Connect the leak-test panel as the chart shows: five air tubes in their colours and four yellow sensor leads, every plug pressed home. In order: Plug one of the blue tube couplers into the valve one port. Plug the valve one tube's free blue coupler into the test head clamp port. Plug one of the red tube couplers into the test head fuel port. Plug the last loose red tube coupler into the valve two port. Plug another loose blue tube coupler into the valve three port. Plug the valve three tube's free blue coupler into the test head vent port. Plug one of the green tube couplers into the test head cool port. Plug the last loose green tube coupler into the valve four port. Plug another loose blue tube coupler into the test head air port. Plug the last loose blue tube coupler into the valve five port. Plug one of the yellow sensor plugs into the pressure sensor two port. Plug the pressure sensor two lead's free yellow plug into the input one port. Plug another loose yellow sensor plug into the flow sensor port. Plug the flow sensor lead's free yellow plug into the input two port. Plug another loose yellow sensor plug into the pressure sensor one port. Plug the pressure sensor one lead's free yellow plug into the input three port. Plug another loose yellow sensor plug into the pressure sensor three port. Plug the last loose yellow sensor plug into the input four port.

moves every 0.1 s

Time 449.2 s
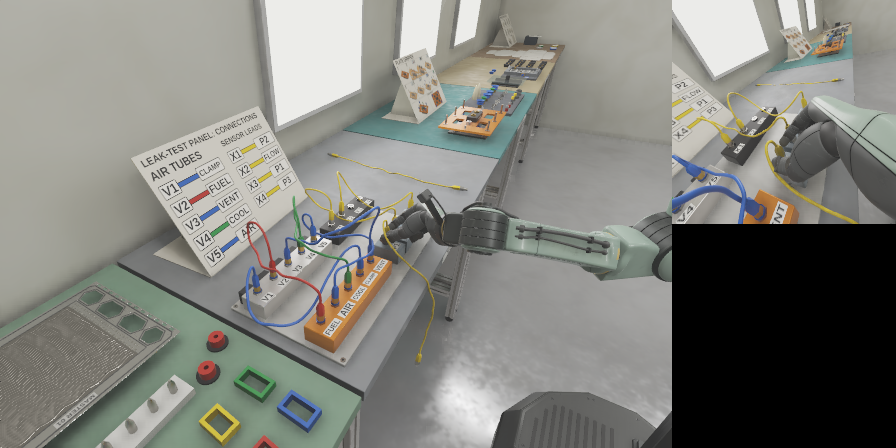C533 R530621426429563531540501592011t520535649i521577650m508553588r487549578e645600380

Rt500497500i499500500
hold
hold
hold
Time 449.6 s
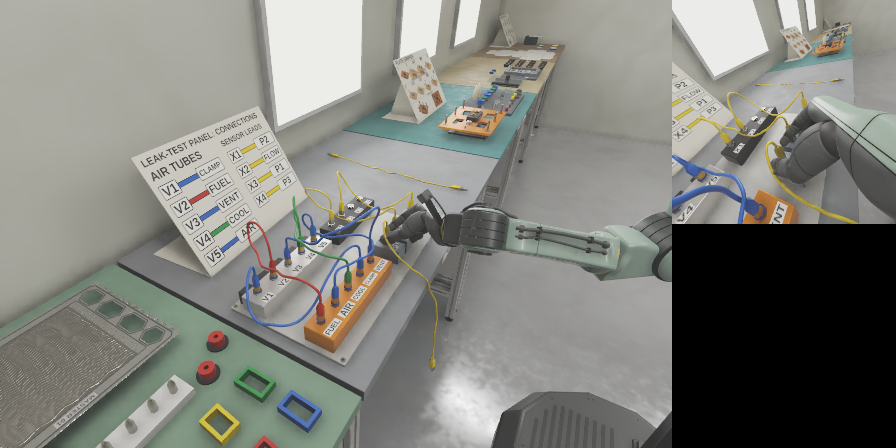C533 R530622426429563531540501592014t520532649i520578650m508553589r487549579e645600380

Rt500501500
R504495498
R511488496t499501500
R517480493t499501500
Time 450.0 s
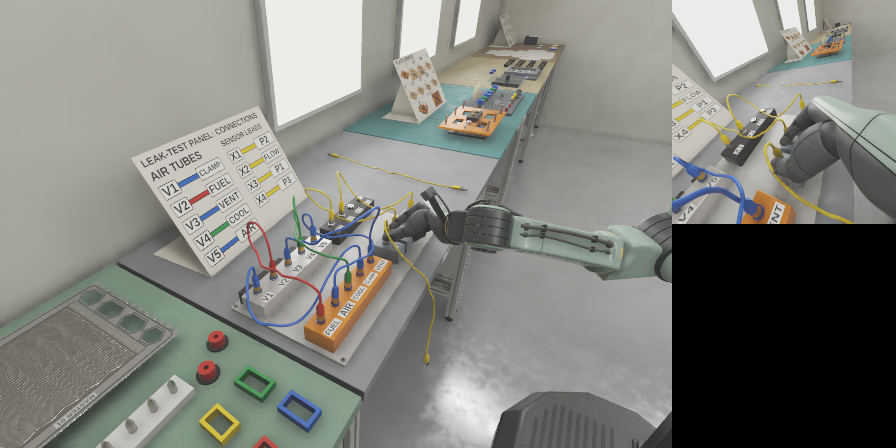C533 R532619425429563531540501592013t520533649i520578650m508553589r487549579e647601380

R520474491501499500500t499499500i500501500
R520467491501497501500t500497500i500503500
R518459493501496503500t500497500
R517454492501494503500
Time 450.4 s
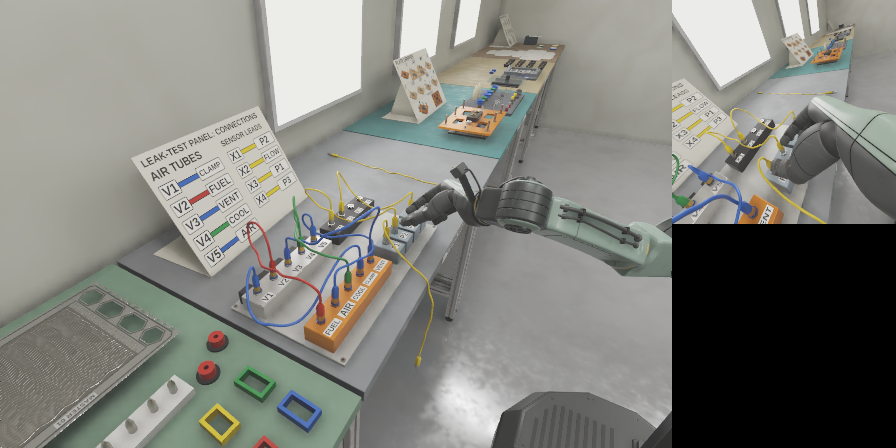C533 R540604420426561528537501593016t519531649i521580650m508553590r487549579e654602379

R518454489501493502500
R524467483500494498500
R533486477498497493500
R537503473497499491500
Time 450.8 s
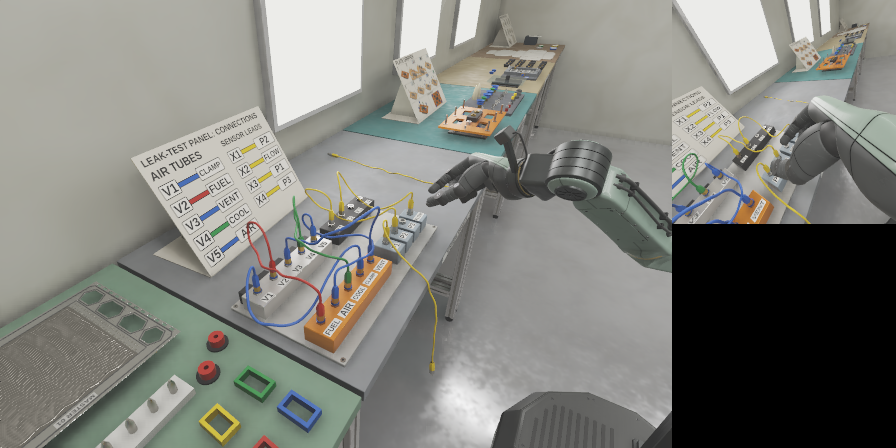C533 R551590412426564522529501596017t519531649i521581650m508553590r487549579e660603379

R537514471498499492500
R535522471498499493500
R531528472499500495500
R519535475498500494500
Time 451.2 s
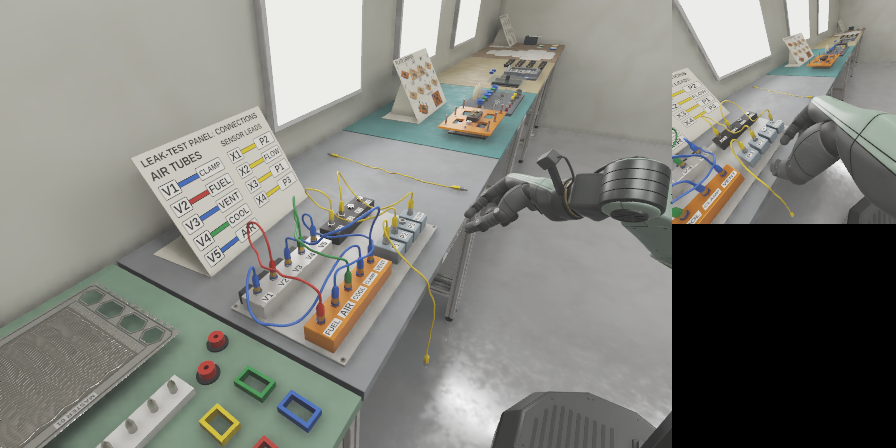C533 R567599399433571520528501596017t519531649i521581650m508553590r487549579e671603380

R505543479497500491500
R494548483497500488500
R488549486496499487500
R486547489496497487500
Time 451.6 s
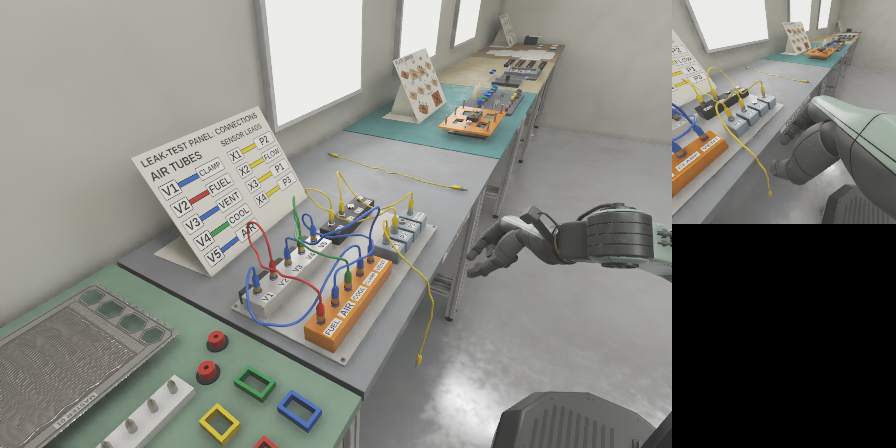C533 R567617392443580517529500596017t519531649i521581650m508553590r487549579e669603380

R486547491496495488500
R485548493497493488500
R484548496497490487500
R485548499498488488500
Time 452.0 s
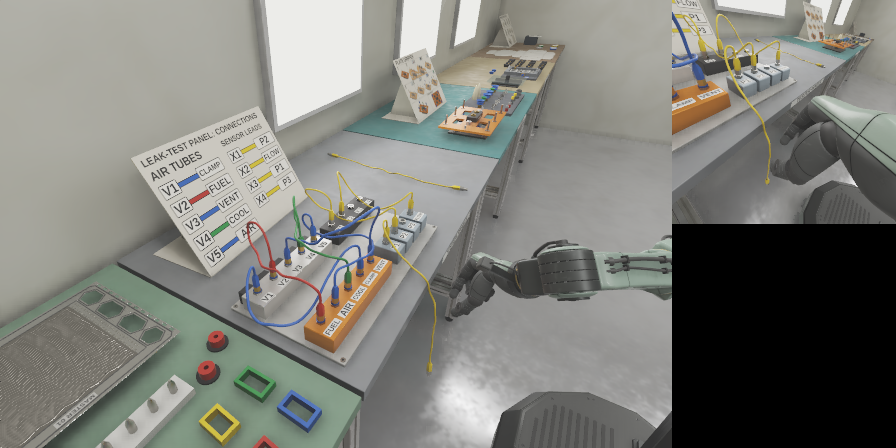C533 R561639388458590509520500598017t519531649i521581650m508553590r487549579e662603378

R487549501499487489500
R493548507499485491500
R501546515499483494500
R507542521500482497500
